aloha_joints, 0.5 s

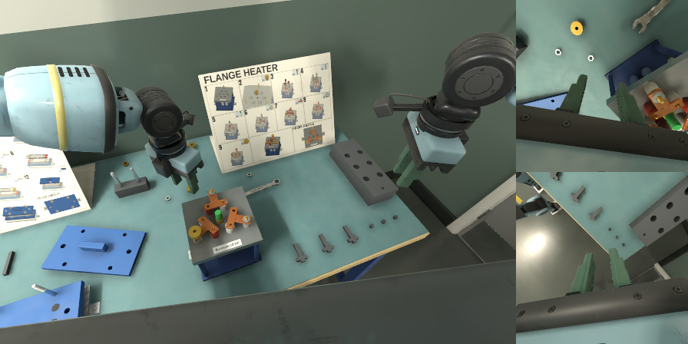R joints 118 68 -103 122 95 -88 -20, 379 -321 251, 0 -1 -100, 96 -29 0, 23. L joints 114 23 -120 91 101 -65 25, 493 122 144, 0 -1 -100, -61 -79 1, 44. Torso joints 494. Base. Head -7 50. Camera 121 -9 613, 63 -8 -77, -12 -99 0
[1.983, 0.404, -2.086, 1.580, 1.755, -1.128, 0.436, 0.40, 2.063, 1.186, -1.795, 2.137, 1.655, -1.540, -0.341, 0.21, 0.494, 0.000, 0.000, 0.000, -0.121, 0.879]

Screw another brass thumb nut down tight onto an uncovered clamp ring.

[1.949, 0.345, -2.130, 1.399, 1.819, -1.096, 1.078, 0.40, 2.064, 1.186, -1.795, 2.137, 1.655, -1.540, -0.341, 0.21, 0.494, 0.000, 0.000, 0.000, -0.122, 0.878]
